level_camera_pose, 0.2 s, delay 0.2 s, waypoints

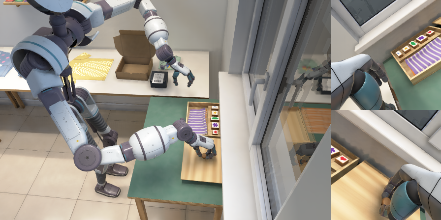R 148 1185 834, 0 100 0, 100 0 -6, 17, tips 21 39 153, 30 76 154, 6 77 155. L 59 1129 1368, 0 100 0, -99 0 15, 60, tips 22 -18 153, 29 -98 154, 6 -98 154. Camera 1270, -4 71 71, 100 5 0
R537796458500600500600500494017t500500500i500500500m500500500 L515782592500600500401500515060t500500500i500500500m500500500

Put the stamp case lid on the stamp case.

R537791459501600499600499495002t503527490i499484494m501490496 Lm501499500
